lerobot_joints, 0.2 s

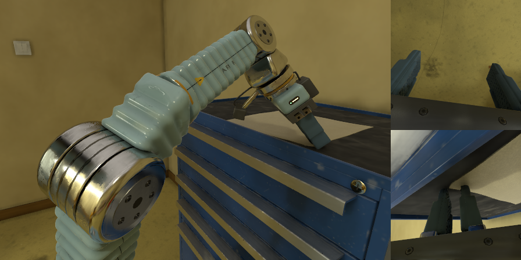R joints 42 -29 -17 78 -51 85 52, -31 -624 979, -33 -55 -76, 83 -56 4, 16. L joints -23 11 2 63 -20 113 18, 424 203 934, 0 0 -100, 0 100 0, 94. Torso joints 240. Camera -294 -200 1126, 83 -48 -29, -50 -87 0
{"right_j1.pos": 42.1, "right_j2.pos": -29.3, "right_j3.pos": -17.0, "right_j4.pos": 78.5, "right_j5.pos": -50.9, "right_j6.pos": 84.6, "right_j7.pos": 51.7, "right_grip.pos": 17, "left_j1.pos": -22.9, "left_j2.pos": 11.5, "left_j3.pos": 1.9, "left_j4.pos": 62.7, "left_j5.pos": -20.2, "left_j6.pos": 113.2, "left_j7.pos": 17.9, "left_grip.pos": 100, "t1.pos": 239.6}

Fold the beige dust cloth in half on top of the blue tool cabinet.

{"right_j1.pos": 42.0, "right_j2.pos": -28.7, "right_j3.pos": -17.1, "right_j4.pos": 78.4, "right_j5.pos": -50.6, "right_j6.pos": 84.7, "right_j7.pos": 51.9, "right_grip.pos": 13, "left_j1.pos": -22.9, "left_j2.pos": 11.6, "left_j3.pos": 1.9, "left_j4.pos": 62.6, "left_j5.pos": -20.2, "left_j6.pos": 113.3, "left_j7.pos": 17.9, "left_grip.pos": 100, "t1.pos": 239.3}
